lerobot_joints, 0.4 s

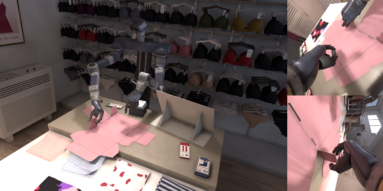R joints 15 74 -90 42 92 -23 -75, 765 -72 62, 69 -16 -71, 22 97 0, 38, tips 15 21 124, 24 73 125, 6 74 125, -10 40 66, -22 39 60. L joints 12 52 -22 76 22 -91 -8, 622 164 136, -4 9 -100, -93 36 7, 0, tips 33 -78 94, 29 -109 121, 6 -40 64, -10 -37 59, -22 -38 55. Torso joints 606. Base. Camera 1813 570 820, -88 -25 -41, -30 95 7
{"right_j1.pos": 15.3, "right_j2.pos": 73.6, "right_j3.pos": -90.2, "right_j4.pos": 41.7, "right_j5.pos": 92.5, "right_j6.pos": -22.5, "right_j7.pos": -75.1, "right_grip.pos": 39, "right_thumb_x.pos": 15.0, "right_thumb_y.pos": 20.7, "right_thumb_z.pos": 123.9, "right_index_x.pos": 23.6, "right_index_y.pos": 73.0, "right_index_z.pos": 125.5, "right_middle_x.pos": 6.4, "right_middle_y.pos": 73.6, "right_middle_z.pos": 125.2, "right_ring_x.pos": -9.6, "right_ring_y.pos": 40.4, "right_ring_z.pos": 66.1, "right_little_x.pos": -21.9, "right_little_y.pos": 39.2, "right_little_z.pos": 59.5, "left_j1.pos": 12.3, "left_j2.pos": 52.2, "left_j3.pos": -22.2, "left_j4.pos": 76.4, "left_j5.pos": 22.1, "left_j6.pos": -91.3, "left_j7.pos": -8.4, "left_grip.pos": 0, "left_thumb_x.pos": 33.0, "left_thumb_y.pos": -78.3, "left_thumb_z.pos": 94.0, "left_index_x.pos": 28.9, "left_index_y.pos": -109.5, "left_index_z.pos": 121.5, "left_middle_x.pos": 5.7, "left_middle_y.pos": -39.9, "left_middle_z.pos": 63.5, "left_ring_x.pos": -10.0, "left_ring_y.pos": -37.4, "left_ring_z.pos": 58.5, "left_little_x.pos": -22.0, "left_little_y.pos": -37.6, "left_little_z.pos": 54.6, "t1.pos": 605.9, "forward.pos": 0.0, "left.pos": 0.0, "turn_left.pos": 0.0}

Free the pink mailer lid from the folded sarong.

{"right_j1.pos": 13.1, "right_j2.pos": 71.5, "right_j3.pos": -86.5, "right_j4.pos": 36.7, "right_j5.pos": 95.7, "right_j6.pos": -23.0, "right_j7.pos": -82.5, "right_grip.pos": 38, "right_thumb_x.pos": 15.0, "right_thumb_y.pos": 20.7, "right_thumb_z.pos": 124.9, "right_index_x.pos": 23.6, "right_index_y.pos": 72.0, "right_index_z.pos": 125.5, "right_middle_x.pos": 6.4, "right_middle_y.pos": 72.6, "right_middle_z.pos": 125.2, "right_ring_x.pos": -10.6, "right_ring_y.pos": 40.4, "right_ring_z.pos": 66.1, "right_little_x.pos": -20.9, "right_little_y.pos": 38.4, "right_little_z.pos": 58.9, "left_j1.pos": 12.3, "left_j2.pos": 52.2, "left_j3.pos": -22.2, "left_j4.pos": 76.5, "left_j5.pos": 22.1, "left_j6.pos": -91.4, "left_j7.pos": -8.4, "left_grip.pos": 0, "left_thumb_x.pos": 33.1, "left_thumb_y.pos": -78.9, "left_thumb_z.pos": 94.2, "left_index_x.pos": 29.2, "left_index_y.pos": -109.0, "left_index_z.pos": 121.7, "left_middle_x.pos": 5.7, "left_middle_y.pos": -40.0, "left_middle_z.pos": 63.4, "left_ring_x.pos": -10.0, "left_ring_y.pos": -37.3, "left_ring_z.pos": 58.4, "left_little_x.pos": -21.7, "left_little_y.pos": -37.7, "left_little_z.pos": 54.6, "t1.pos": 605.9, "forward.pos": 0.0, "left.pos": 0.1, "turn_left.pos": 0.0}
